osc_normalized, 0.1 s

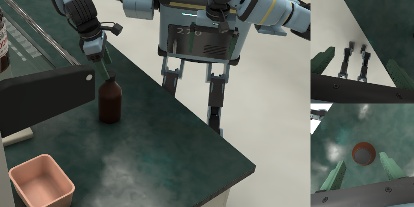R 499 -291 201, -3 34 -94, 99 10 0, 72. L 432 17 269, 0 0 -100, 0 -100 0, 110. Camera 1653 -64 1067, -76 -4 -65, -12 99 7

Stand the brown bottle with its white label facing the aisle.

[-0.001, 0.010, -0.028, 0.000, 0.000, 0.000, -0.31, 0.000, 0.000, 0.000, 0.000, 0.000, 0.000, -1.00]
